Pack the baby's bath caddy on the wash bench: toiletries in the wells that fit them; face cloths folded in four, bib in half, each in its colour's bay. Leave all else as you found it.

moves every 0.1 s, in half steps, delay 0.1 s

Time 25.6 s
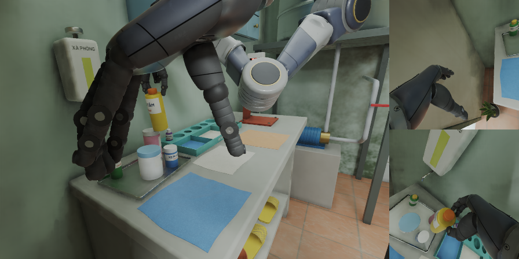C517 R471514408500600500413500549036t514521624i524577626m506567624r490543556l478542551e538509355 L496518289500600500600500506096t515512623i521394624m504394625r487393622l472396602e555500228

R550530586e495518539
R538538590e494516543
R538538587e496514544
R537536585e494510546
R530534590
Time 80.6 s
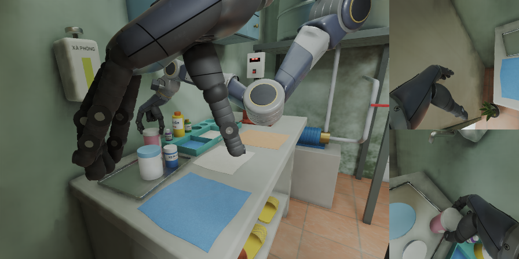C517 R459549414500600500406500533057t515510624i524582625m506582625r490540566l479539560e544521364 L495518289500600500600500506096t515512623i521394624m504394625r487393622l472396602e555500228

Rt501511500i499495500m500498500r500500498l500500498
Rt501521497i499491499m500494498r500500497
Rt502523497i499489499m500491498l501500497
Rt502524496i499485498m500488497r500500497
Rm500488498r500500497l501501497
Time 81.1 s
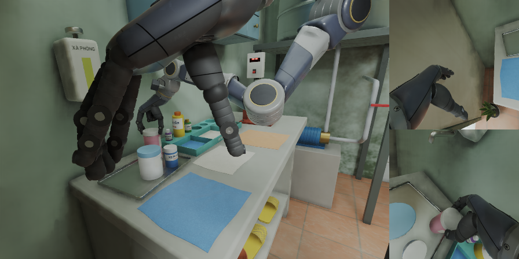C517 R459550414500600500406500533054t515513624i524582625m506581625r490540563l479539557e544521364 L495518289500600500600500506096t515512623i521394624m504394625r487393622l472396602e555500228

R502494501r500500497
R503476500r500500497l500500498
R510454504500502500500r500500497l500500498e484480494
R532446518500504500500
R558448534500508500500
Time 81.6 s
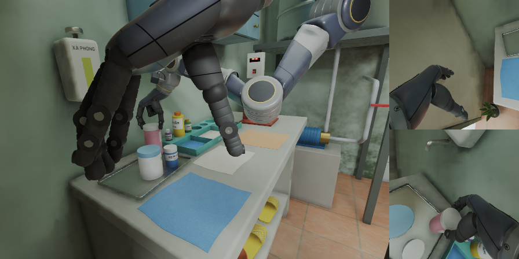C517 R460543415500600500406500534053t515512624i524581625m506580625r491540559l479540553e542519363 L495518289500600500600500506096t515512623i521394624m504394625r487393622l472396602e555500228

R577468546500510500500r499501498l500501499
R584488553498512499500
R586498560498514499500
R582498564500514500500t502524496r500502499l500501499e507512517
R573498572500512500500e496504523
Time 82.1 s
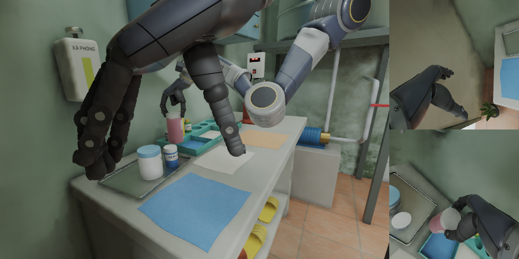C517 R482538430500600499410500544053t515512624i524581625m506580625r490541557l478541552e545523365 L496518289500600500600500506096t515512623i521394624m504394625r487393622l472396602e555500228

R562498581500512497500
R553498589500514497500
R547500592500514500500
R547500595500512500500
R549498596500512500500
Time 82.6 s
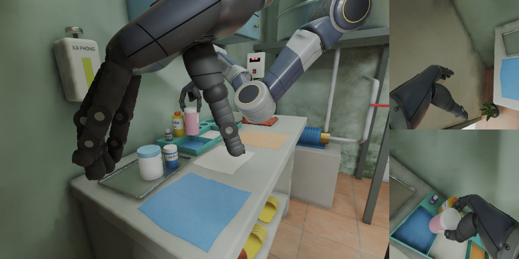C517 R497538454501600499416501555053t515512624i524581625m506580625r490542556l478542551e542522376 L495518289500600500600500506096t515512623i521394624m504394625r487393622l472396602e555500228

R549498593502514501500e483480559
R546500591502514501500e485478556
R534498591500514500500e487476563
R517494590503514500500e489472565
R485496569503512500500
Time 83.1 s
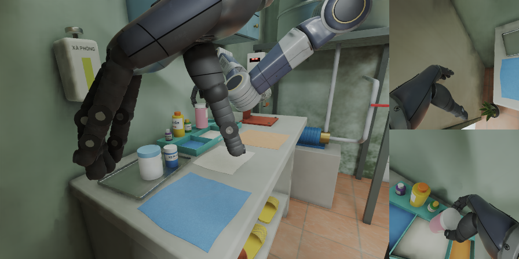C517 R508538483500600499425501566053t515512624i524581625m506580625r490542556l478542551e537515397 L496518290500600500600500506096t515512623i521394624m504394625r487393622l472396602e555500228

R458500545502510501500
R460508521502508501500
R476514506
R491510498t503524496i498485498r500501500
hold
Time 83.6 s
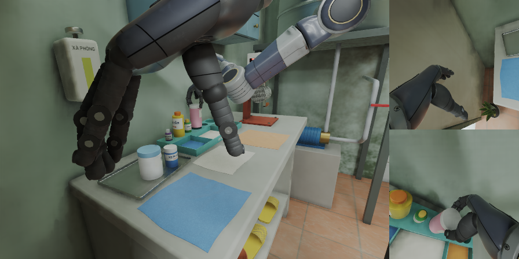C517 R500541489500600499429501570053t516512624i524581625m506580625r490543556l478542551e536512401 L495518290500600500600500506096t515512623i521394624m504394625r487393622l472396602e555500228

hold
hold
hold
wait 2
R501496496
hold
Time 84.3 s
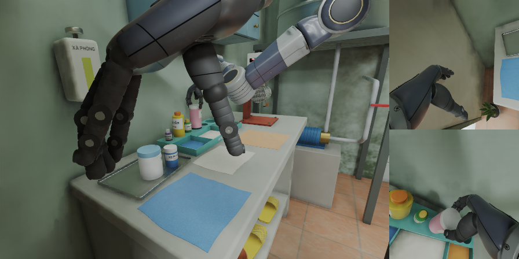C517 R500541489500600500429500570053t517512625i524581625m506580625r490543556l478542551e536512401 L495518290500600500600500506096t515512623i521394624m504394625r487393622l472396602e555500228

hold
hold
R502498501
R500500506
R501500508
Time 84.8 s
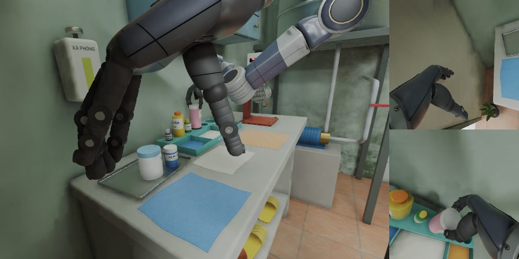C517 R500541490500600499429500570053t517512625i524581625m506580625r490543556l478542551e536512401 L495518290500600500600500506096t515512623i521394624m504394625r487393622l472396602e555500228

R500502506t500524496
R502506501
R503510500
R503510500
R503508500
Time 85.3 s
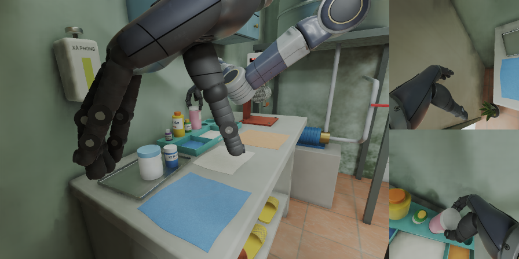C517 R500544491500600499429500570053t516512625i524581625m506580625r490543556l478542551e536513402 L495518290500600500600500506096t515512623i521394624m504394625r487393622l472396602e555500228

R501508498
R501508498
R500508497
R501506498
R501508498
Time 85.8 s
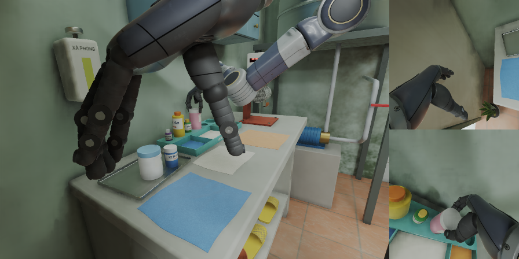C517 R500547491500600499429500570053t516512625i524581625m506580625r490543556l478542551e537514402 L495518290500600500600500506096t515512623i521394624m504394625r487393622l472396602e555500228

R501510498
R501510498
R501508498
hold
R504500498
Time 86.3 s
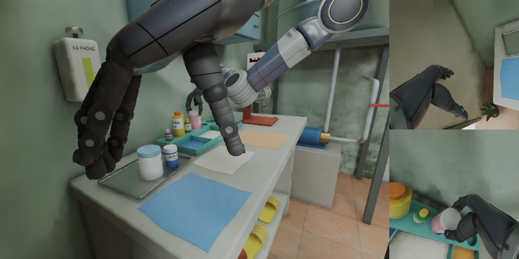C517 R499549491500600500429500570053t516512625i524581625m506580625r490543556l478542551e538515401 L496518289500600500600500506096t515512623i521394624m504394625r487393622l472396602e555500228

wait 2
Rt501519497i498488499m500492498
Rt500507500i499496500m500497500
Rt500499500i500501500m500501500
Rt500498500i500502500m500502500
Rt500497500i500503500m500503500
Rt500496500i500504500m500504500
Rt500493500i500508500m500508500r500500503l500500502
R501498498i500506500m500507500r500498506l500499503
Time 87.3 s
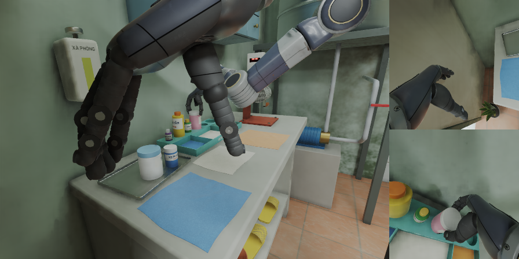C517 R500550491500600499429500570061t515508625i524585625m506584625r490543556l478542551e538515401 L495518290500600500600500506096t515512623i521394624m504394625r487393622l472396602e555500228

Ri500503500r500499504l501497504
Rr500497504l501498505
R501494498r500498504l500500503
R503474500l500500503
R504450495e485478502
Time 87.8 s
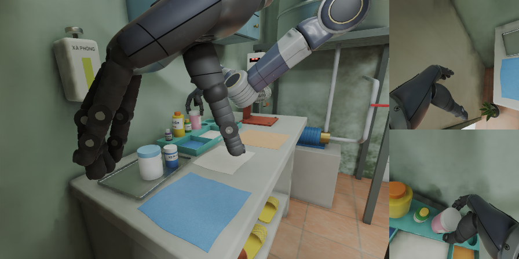C517 R500549490500600499429500570073t515503625i524591625m506590625r490540564l478540557e538515402 L495518290500600500600500506096t515512623i521394624m504394625r487393622l472396602e555500228

R509442471500496500500r500501502
R513450442498492499500l500500501
R515476420498488499500
R515504404500486500500
R516516400500484500500e525542426
